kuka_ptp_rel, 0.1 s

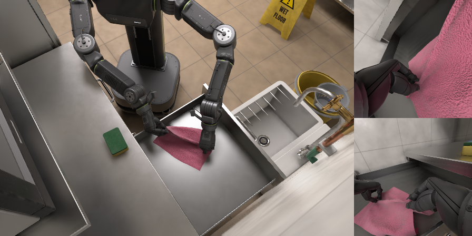R joints 80 -15 -94 47 -130 28 -80, 611 286 77, 1 76 -66, 100 2 3, 0, tips 13 32 106, 19 41 105, 7 41 107, -8 36 47, -18 35 43. L joints 92 61 -111 70 80 -35 11, 630 463 15, 4 16 -99, -100 8 -3, 1, tips 12 -32 105, 20 -45 106, 6 -46 106, -8 -35 50, -18 -34 46. Torso joints 518. Camera 1042 416 1141, -42 -8 -90, -18 98 0

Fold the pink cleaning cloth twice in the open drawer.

L: GRIP(15.6)
L: SET_thumb({thumb_x 0.4, thumb_y 1.2, thumb_z -0.8})
L: SET_index({index_x -0.1, index_y -3.2, index_z 0.0})
L: SET_middle({middle_x -0.7, middle_y -0.5, middle_z -1.5})
